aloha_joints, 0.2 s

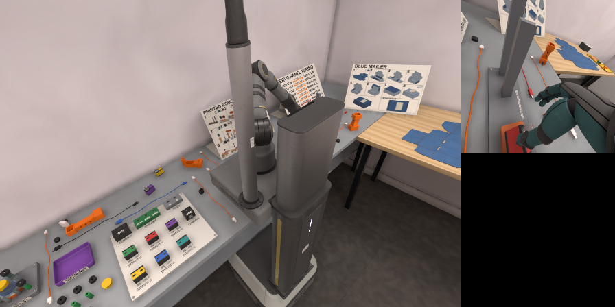R joints 38 50 -34 100 -15 15 100, 201 -489 84, 25 -15 -96, -74 -67 -8, 61, tips 13 2 105, 20 76 106, 6 76 105. Torso joints 585. Base. Camera -443 466 785, 66 -43 -62, -62 -78 -11
[0.670, 0.875, -0.599, 1.754, -0.260, 0.260, 1.745, 0.76, 0.013, 0.002, 0.105, 0.020, 0.076, 0.106, 0.006, 0.076, 0.105, 0.585, 0.000, 0.000, 0.000]

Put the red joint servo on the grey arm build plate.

[0.744, 0.812, -0.554, 1.865, -0.330, 0.034, 1.635, 0.75, 0.013, 0.002, 0.105, 0.020, 0.076, 0.106, 0.006, 0.076, 0.105, 0.585, 0.000, 0.000, 0.000]
